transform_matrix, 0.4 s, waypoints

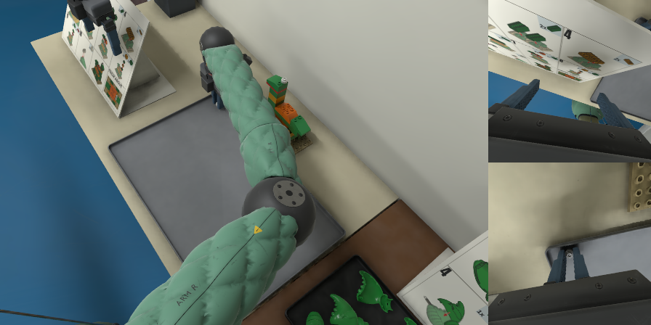R 859 247 798, 0 0 -100, -14 -99 0, 15. L 671 466 996, 0 0 -100, 0 -100 0, 110. Camera 383 -284 1594, 41 35 -84, 71 -70 5
right matrix: 0.991 -0.137 0.001 0.859 -0.137 -0.991 -0.002 0.247 0.002 0.002 -1.000 0.798; gripper: 0.015
left matrix: 1.000 0.000 -0.002 0.671 0.000 -1.000 -0.002 0.466 -0.002 0.002 -1.000 0.996; gripper: 0.110

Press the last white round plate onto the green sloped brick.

right matrix: 0.989 -0.146 0.003 0.890 -0.146 -0.989 -0.001 0.169 0.003 0.001 -1.000 0.927; gripper: 0.000
left matrix: 1.000 0.000 -0.003 0.671 0.000 -1.000 -0.002 0.465 -0.003 0.002 -1.000 0.997
